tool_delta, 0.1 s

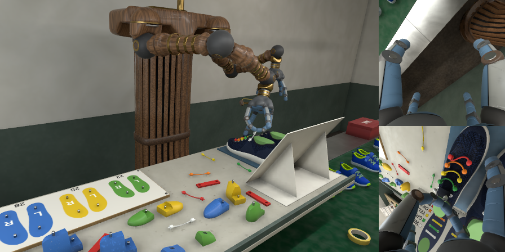R 341 417 1259, -22 85 -48, 96 27 5, 0, tips 0 -8 163, 131 0 169, 0 8 163, -131 0 169. L 560 337 1800, 0 100 0, -79 0 -62, 195, tips 0 110 179, 110 0 179, 0 -110 179, -110 0 179. Base. Camera 557, 1 31 95, 100 -4 0

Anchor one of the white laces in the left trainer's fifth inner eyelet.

R502503499499497500500t500504497i500500500m500496497r500500500 L500500500 B500500500
